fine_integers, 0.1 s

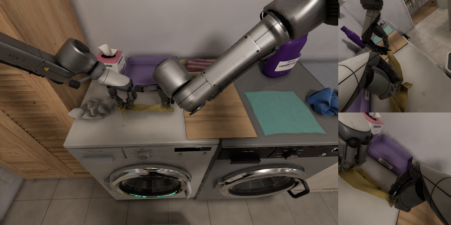R 575 14 97, 0 1 -100, 100 2 0, 0, tips 18 46 132, 25 60 134, 6 59 134, -11 56 132. L 578 171 87, 0 -2 -100, -5 100 -2, 0, tips 18 -44 133, 24 -60 135, 6 -59 135, -11 -55 132. Base. Head 0 49. Camera 135 1 548, 66 0 -76, 0 -100 0
57521,1448,9660,-21992,-22411,-93,0,1809,4650,13174,2490,5975,13442,630,5874,13390,-1111,5631,13152,57824,17068,8691,-801,31387,-328,0,1768,-4442,13256,2446,-5951,13505,593,-5860,13457,-1099,-5548,13178,0,0,0,2,8514

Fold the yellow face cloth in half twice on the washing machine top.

58023,1543,10879,-21989,-22422,-98,0,1906,5833,12675,2332,5117,13117,614,5699,13304,-1112,5625,13154,58426,17058,9991,-812,31399,-338,0,1872,-5870,12655,2274,-4875,13097,585,-5512,13309,-1100,-5536,13178,5,-6,1,5,8518
